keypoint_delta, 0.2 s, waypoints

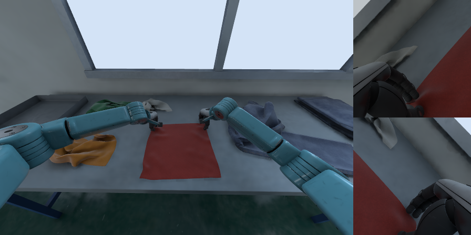R 148 450 473, -1 100 6, -17 -6 98, 35, tips 14 23 124, 21 72 125, 5 74 125. L -122 453 453, 1 100 6, -9 6 -99, 17, tips 16 -35 121, 21 -64 123, 4 -71 124. Base. Head 0 40. Camera 466, 0 64 77, 100 0 0

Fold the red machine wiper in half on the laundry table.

R501503495494499534506503465t503526494i499481496m500486497 L500500496501499515498501482t501492499i500507500m500508499 B500500500 E503500
